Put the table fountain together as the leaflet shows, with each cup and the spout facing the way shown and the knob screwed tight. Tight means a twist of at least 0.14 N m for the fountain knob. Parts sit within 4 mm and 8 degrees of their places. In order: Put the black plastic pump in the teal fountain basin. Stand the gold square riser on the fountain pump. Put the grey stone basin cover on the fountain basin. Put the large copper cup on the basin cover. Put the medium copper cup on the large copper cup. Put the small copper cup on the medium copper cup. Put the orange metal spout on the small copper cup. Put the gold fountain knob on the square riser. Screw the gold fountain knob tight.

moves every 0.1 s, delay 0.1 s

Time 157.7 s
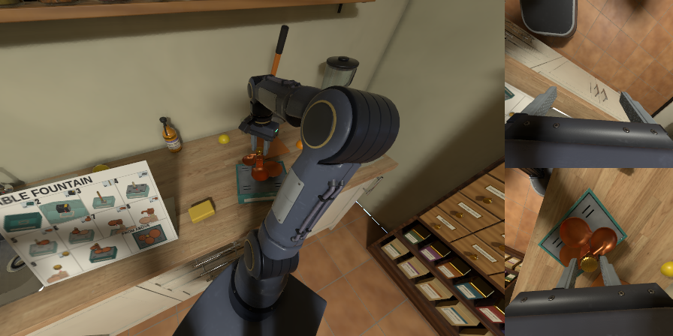C548 R506610373500600500411500545038e530533300 L355608213500600500441500419110e427536184 E446548

R500500499501449500500
R501500499501448500500
R501499499500448500500
R501499499500448500500
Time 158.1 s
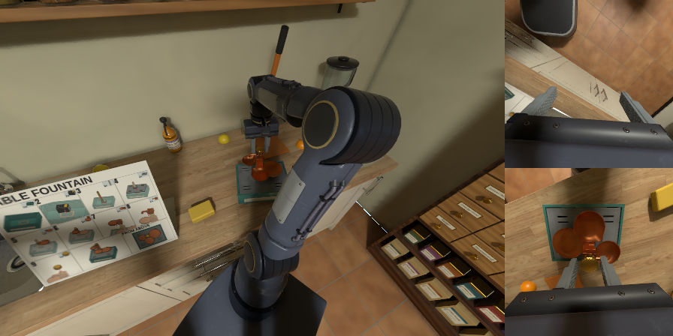C548 R506610372500600501404500472038e531533300 L355608213500600500441500419110e427536184 E446548

R500499499500447500500
R501500499500449499500
R501500499500448499500
R501500499500448500500
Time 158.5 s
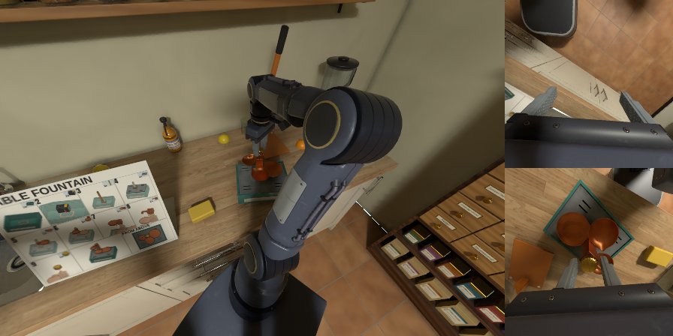C548 R506610372500600500449500414038e531533300 L355608213500600500441500419110e427536184 E446548

R501499500500448500500
R501499500500449500500
R501499499500449500500
R501499499500448500500
